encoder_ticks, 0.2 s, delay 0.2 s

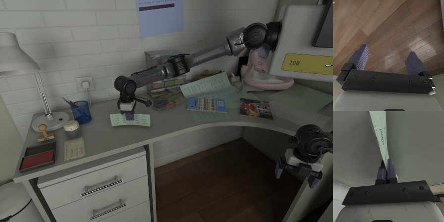R joints 2 64 6 71 59 -93 50, 355 -714 802, -10 -3 -99, 93 34 -10, 2. L joints 41 16 -76 103 44 -97 78, 379 -7 731, 0 0 -100, 0 100 0, 94. Torso joints 302. Camera 978 -250 1263, -80 -35 -49, -40 92 0
2069,2772,2116,2852,2719,990,2617,2,2520,2228,1181,3214,2551,947,2935,94,302

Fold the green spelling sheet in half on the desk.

2191,2767,1949,2836,2618,853,2663,4,2520,2228,1182,3214,2551,947,2934,94,302
